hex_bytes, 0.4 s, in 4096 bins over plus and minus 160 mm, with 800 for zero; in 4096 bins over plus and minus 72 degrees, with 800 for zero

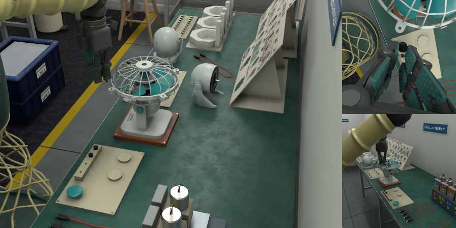R -207 592 1050, 0 100 0, 64 0 -77, 13. Base. Camera 844, 0 57 82, 100 1 0

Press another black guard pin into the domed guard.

8C579C8C98057F57A5F15800800800
